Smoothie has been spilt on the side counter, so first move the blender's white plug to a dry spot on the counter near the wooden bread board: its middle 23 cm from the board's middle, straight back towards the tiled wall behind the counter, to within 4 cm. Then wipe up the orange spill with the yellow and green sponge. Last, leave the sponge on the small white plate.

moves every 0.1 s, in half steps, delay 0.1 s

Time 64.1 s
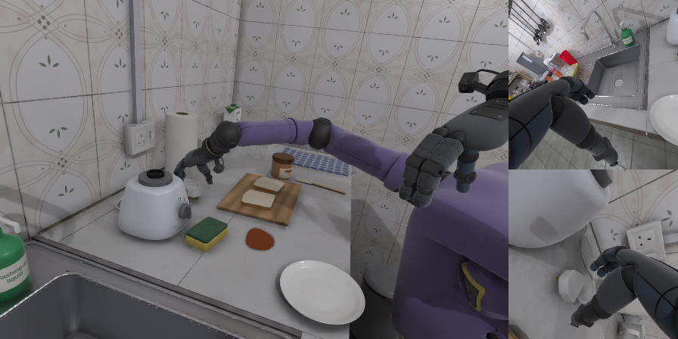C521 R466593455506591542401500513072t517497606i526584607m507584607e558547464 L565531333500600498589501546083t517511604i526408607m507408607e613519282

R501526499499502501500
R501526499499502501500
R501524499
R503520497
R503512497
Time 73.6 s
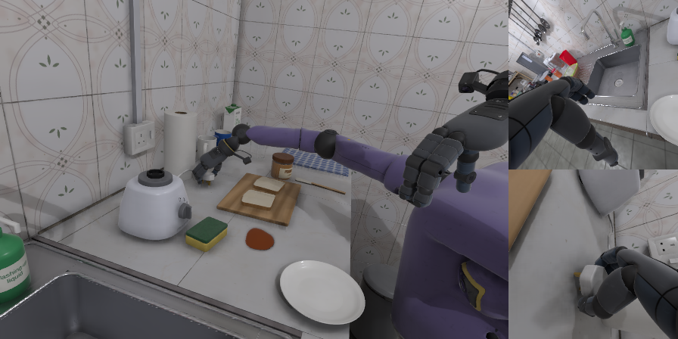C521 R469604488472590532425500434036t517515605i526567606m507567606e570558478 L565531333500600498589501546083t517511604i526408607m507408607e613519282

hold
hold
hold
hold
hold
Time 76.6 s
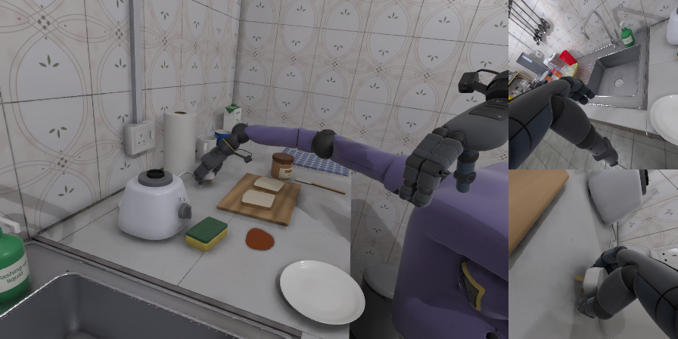C521 R469604488467590527436500423040t516513605i526569606m507569606e568557476 L565531333500600498589501546083t517511604i526408607m507408607e613519282

Rt501496500i500504500m500503500
Rt501495500m500504500
Rt500497500i500504500m500504500
hold
Rt500495500i500506500m500506500
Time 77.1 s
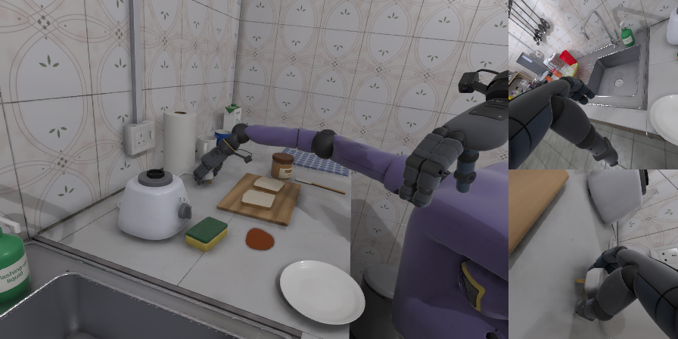C521 R469604488467590527436500423048t517509605i526573606m507573606e568557476 L565531333500600498589501546083t517511604i526408607m507408607e613519282

Ri500506500m500506500
Ri500506500m500505500
Ri500503500m500503500
Rt500492500i500509499m500509499
Ri500509499m500509499
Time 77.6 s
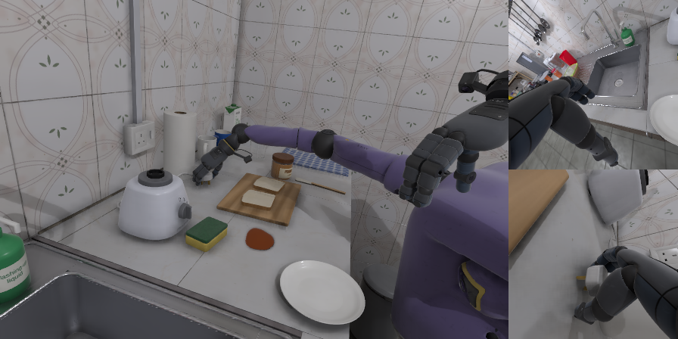C521 R469604488467590527436500423063t517503605i526582606m507582606e568557476 L565531333500600498589501546083t517511604i526408607m507408607e613519282

Ri500503500
Ri500497501m500503500
hold
Rm500500501
hold
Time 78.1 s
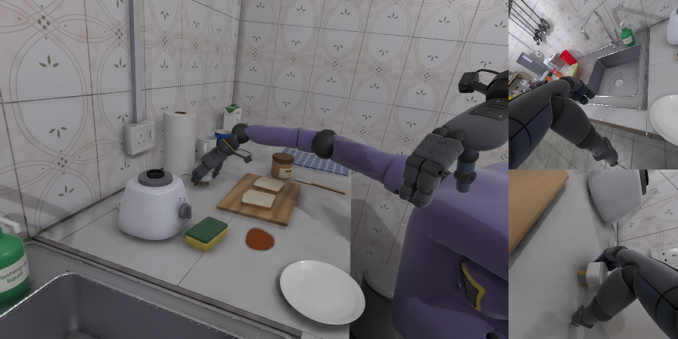C521 R469604488467590527436500423074t517497605i526587606m507587606e568557476 L565530333500600498589501546083t517511604i526408607m507408607e613519282

Rm500500501
hold
Rm500499500
hold
R507496499
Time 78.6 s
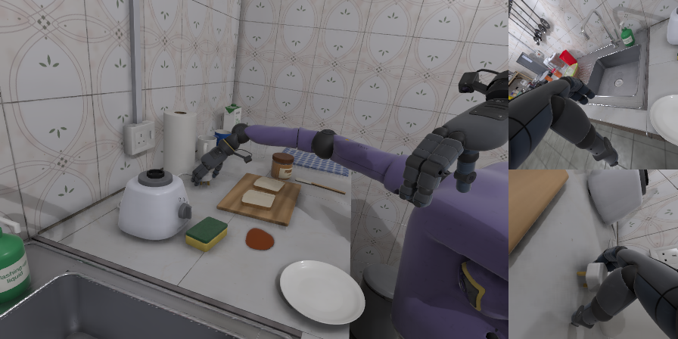C521 R469604488467590527436500423072t517497605i526585607m507585607e568557476 L565531333500600498589501546083t517511604i526408607m507408607e613519282

hold
hold
hold
hold
Rm500499500
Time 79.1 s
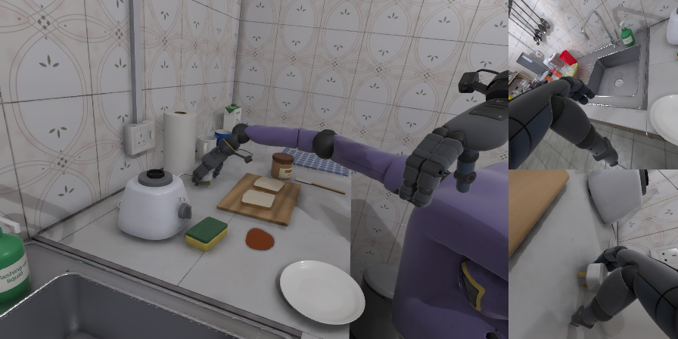C521 R469604488467590527436500423072t517497605i526584607m507584607e568558476 L565531333500600498589501546083t517511604i526408607m507408607e613519282

hold
hold
hold
hold
hold
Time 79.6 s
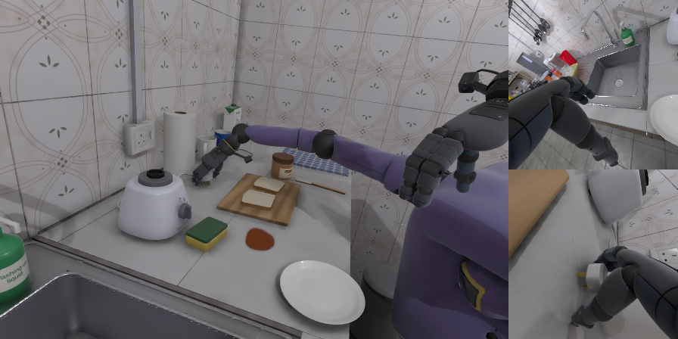C521 R469604488467590527436500423071t517497605i526584607m507584607e568558476 L565531333500600498589501546083t517511604i526408607m507408607e613519282

hold
hold
hold
hold
hold
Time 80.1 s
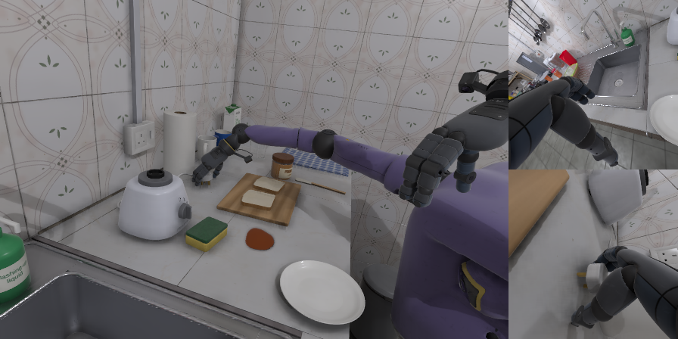C521 R469604488467590527436500423071t517497605i526584607m507584607e568558476 L565531333500600498589501546083t517511604i526408607m507408607e613519282

hold
Rm500499499
hold
hold
hold
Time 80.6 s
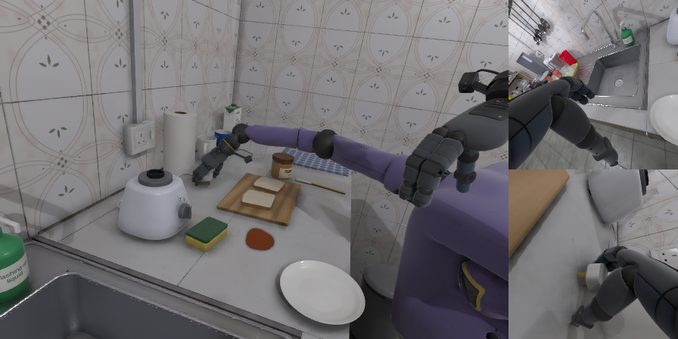C521 R469604488467590527436500423071t517497605i526583606m507583606e568558476 L565531333500600498589501546083t517511604i526408607m507408607e613519282

hold
hold
hold
hold
hold
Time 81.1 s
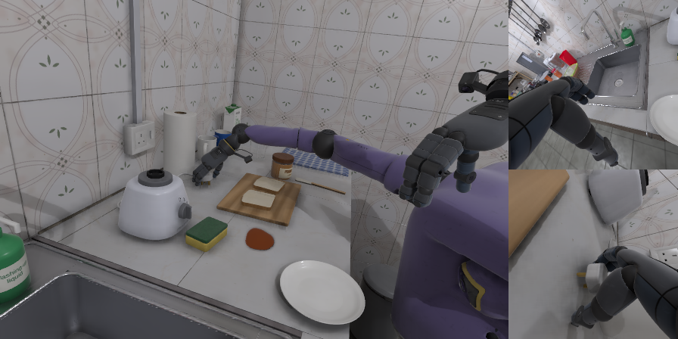C521 R469604488467590527436500423071t517497605i526583606m507583606e568558476 L565531333500600498589501546083t517511604i526408607m507408607e613519282

hold
Rm500500501
Rm500500501
hold
hold
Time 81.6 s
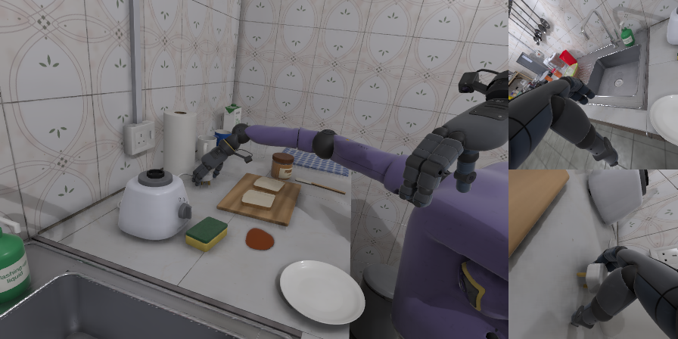C521 R469604488467590527436500423071t517497605i526584607m507584607e568558476 L565530333500600498589501546083t517511604i526408607m507408607e613519282

Rm500500499
hold
hold
hold
hold
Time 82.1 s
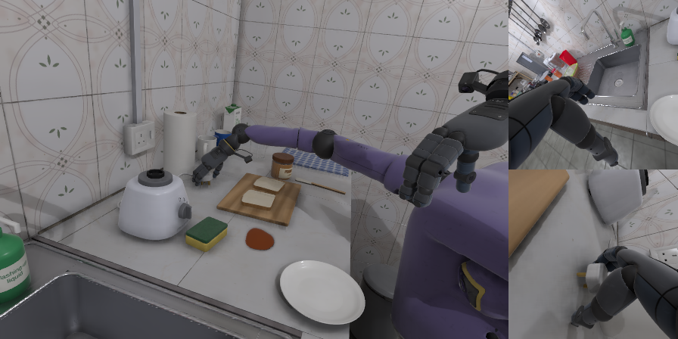C521 R469604488467590527436500423071t517497605i526584606m507584606e568558476 L565531333500600498589501546083t517511604i526408607m507408607e613519282

hold
hold
hold
hold
hold
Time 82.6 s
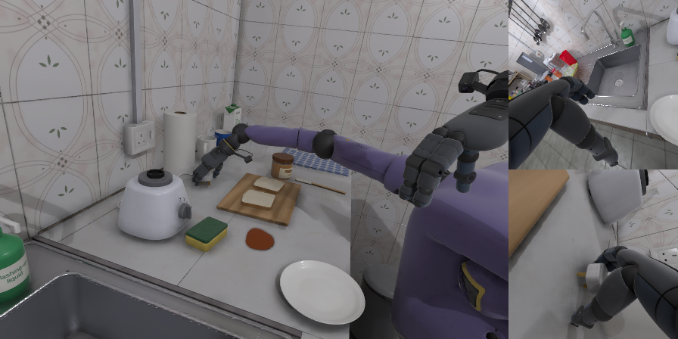C521 R469604488467590527436500423071t517497605i526584606m507584606e568558476 L565531333500600498589501546083t517511604i526408607m507408607e613519282

hold
Rm500500501
hold
hold
hold
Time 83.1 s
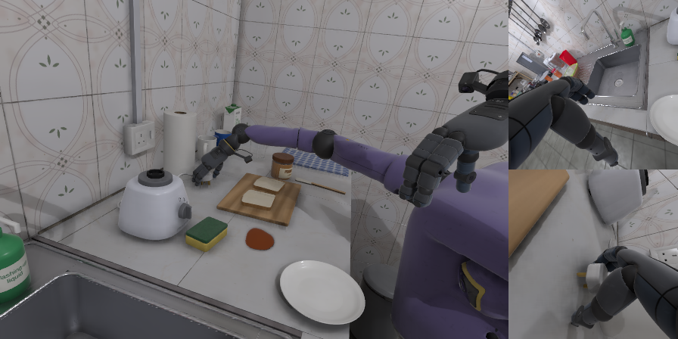C521 R469604488467590527436500423071t517497605i526584607m507584607e568558476 L565531333500600498589501546083t517511604i526408607m507408607e613519282

Rm500499500
hold
hold
hold
Rm500500499
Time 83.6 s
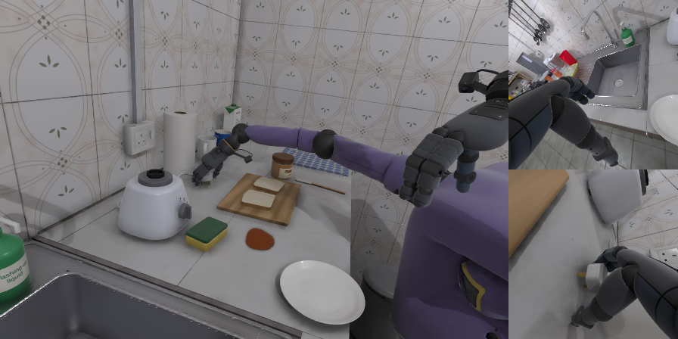C521 R469604488467590527436500423071t517497605i526583607m507583607e568558476 L565531333500600498589501546083t517511604i526408607m507408607e613519282

hold
hold
hold
hold
hold
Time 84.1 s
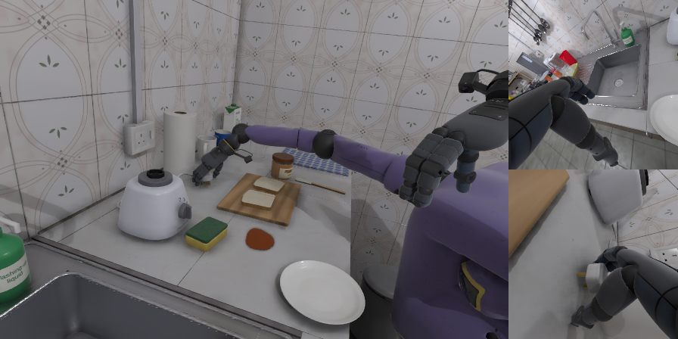C521 R469604488467590527436500423071t517497605i526584606m507584606e568558476 L565531333500600498589501546083t517511604i526408607m507408607e613519282

hold
hold
hold
hold
hold
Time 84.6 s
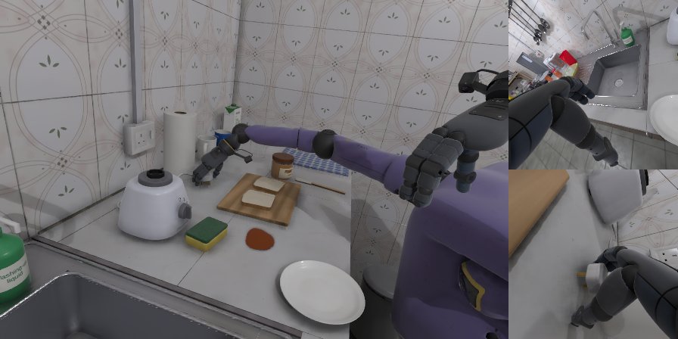C521 R469604488467590527436500423071t517497605i526584606m507584606e568558476 L565531333500600498589501546083t517511604i526408607m507408607e613519282

hold
hold
hold
hold
Rm500501500
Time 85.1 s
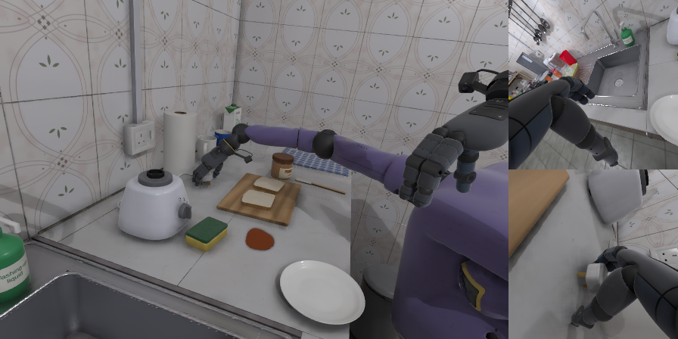C521 R469604488467590527436500423071t517497605i526584606m507584606e568558476 L565531333500600498589501546083t517511604i526408607m507408607e613519282

hold
hold
hold
hold
hold
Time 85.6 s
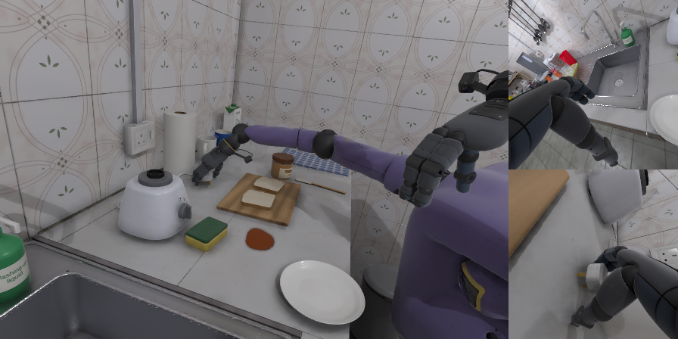C521 R469604488467590527436500423071t517497605i526584606m507584606e568558476 L565531333500600498589501546083t517511604i526408607m507408607e613519282

hold
Rm500499500
hold
hold
hold
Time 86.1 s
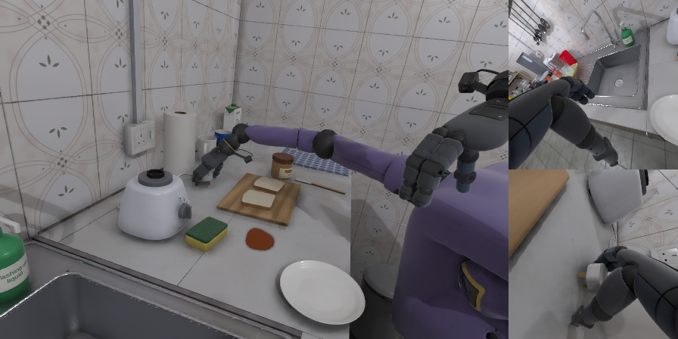C521 R469604488467590527436500423071t517497605i526584607m507584607e568558476 L565531333500600498589501546083t517511604i526408607m507408607e613519282

hold
hold
hold
hold
hold
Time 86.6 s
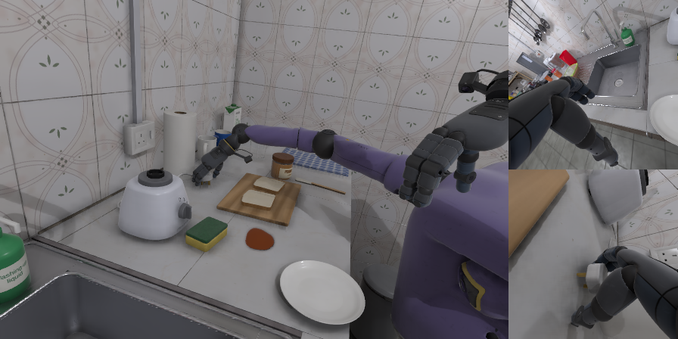C521 R469604488467590527436500423071t517497605i526584607m507584607e568558476 L565531333500600498589501546083t517511604i526408607m507408607e613519282

hold
hold
hold
hold
hold
